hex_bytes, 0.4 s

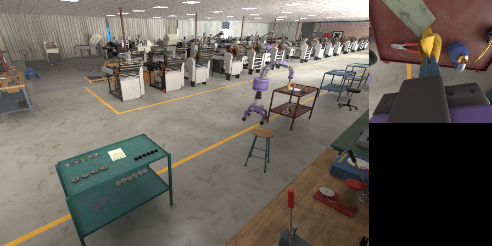R 2336 1026 4278, 1 100 1, 84 0 -54, 2. Base. Camera 1256, 0 43 90, 100 0 0

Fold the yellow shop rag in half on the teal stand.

8067FE6B4800800800FFF800800800
